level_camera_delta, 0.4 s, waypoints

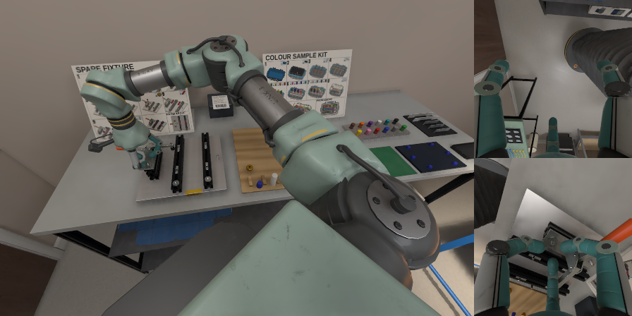R -293 443 377, 0 100 0, -17 0 98, 27, tips 0 -22 132, 18 11 133, -19 11 133. L -435 228 -96, 0 100 0, 73 0 68, 142, tips 0 82 147, 71 -41 147, -71 -41 147. Base. Head -43 49. Camera 551, 0 75 66, 100 0 0

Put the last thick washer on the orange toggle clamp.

R580477505500536500501t500500500i501501500m500500500 L500500500500500500500 B500500500
